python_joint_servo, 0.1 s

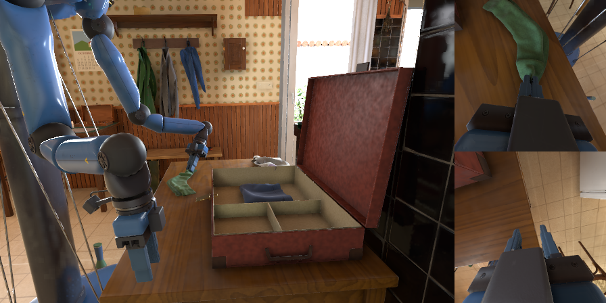R joints 41 3 96 3 -95 -37, 382 -461 59, 9 -1 -100, -5 -100 0, 40. L joints 22 13 68 27 -112 -138, 402 244 27, -32 -58 -75, -87 49 0, 5. Torso joints 706. Base. Camera 518 -887 388, 5 97 -24, 100 -6 -2
right.servo_j([0.715, 0.044, 1.683, 0.056, -1.653, -0.654])
right.gripper.move(0.040)
left.servo_j([0.380, 0.224, 1.178, 0.468, -1.963, -2.408])
left.gripper.move(0.005)
torso.move(0.706)
base.move(0.000, 0.000, 0.000)

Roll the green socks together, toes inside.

left.servo_j([0.344, 0.156, 1.327, 0.419, -1.939, -2.367])
left.gripper.move(0.000)
